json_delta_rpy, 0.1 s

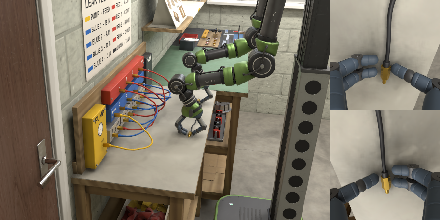R 377 -143 860, 6 0 -100, 100 2 6, 20, tips 0 -18 128, 12 19 131, -12 19 130. L 374 228 860, 5 0 -100, -100 3 -5, 21, tips 0 18 127, 12 -19 131, -12 -19 130. Base. Camera 213 1700 1614, 17 -90 -40, -98 -19 2

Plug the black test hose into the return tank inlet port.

{"right": {"position": {"x": -0.6, "y": 0.0, "z": 0.3}, "grip": 0.11}, "left": {"position": {"x": -0.6, "y": 0.0, "z": 0.3}, "grip": 0.12}}
